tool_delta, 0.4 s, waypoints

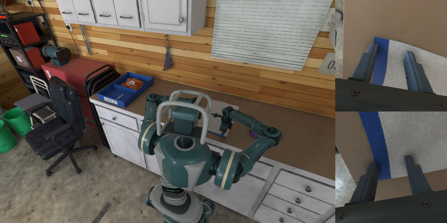R 357 969 918, 0 100 0, 48 0 88, 40. L 166 968 1025, 2 100 -1, 46 0 89, 40. Base. Camera 984, -3 63 78, 100 5 0

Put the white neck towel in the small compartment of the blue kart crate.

R500500506501500500492 L500500506500501501492 B500500500
